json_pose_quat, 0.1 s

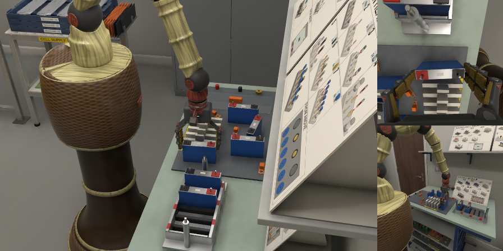R 487 -261 80, 0 0 -100, -100 0 0, 119. Base. Camera 707 -1544 1136, -16 79 -59, 99 16 -4
{"arm": {"position": [0.487, -0.261, 0.080], "rotation": [0.002, 0.708, -0.706, -0.001], "gripper": 0.119}, "base": [0.000, 0.000, 0.000]}

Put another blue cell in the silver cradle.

{"arm": {"position": [0.487, -0.261, 0.085], "gripper": 0.109}}
